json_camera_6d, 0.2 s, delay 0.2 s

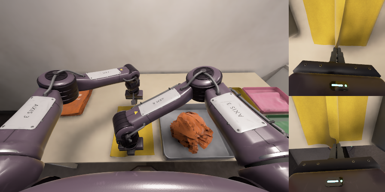R -60 285 554, 0 64 77, 100 -3 2, 2. L -65 44 752, 1 55 83, -100 -2 3, 2. Base. Head 0 50. Camera 698, -1 -64 -77
{"right": {"position": [-0.060, 0.285, 0.554], "rotation": [-0.039, -0.770, 0.637, 0.999, -0.033, 0.022], "gripper": 0.002}, "left": {"position": [-0.065, 0.044, 0.752], "rotation": [-0.036, 0.833, -0.552, -0.999, -0.025, 0.028], "gripper": 0.002}, "base": [0.000, 0.000, 0.000], "head": [0.001, 0.874]}

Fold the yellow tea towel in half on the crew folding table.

{"right": {"position": [-0.049, 0.290, 0.558], "rotation": [0.018, -0.770, 0.638, 1.000, 0.013, -0.013], "gripper": 0.000}, "left": {"position": [-0.056, 0.048, 0.757], "rotation": [0.051, 0.830, -0.555, -0.999, 0.049, -0.018], "gripper": 0.000}, "base": [0.000, 0.000, 0.000], "head": [0.000, 0.874]}
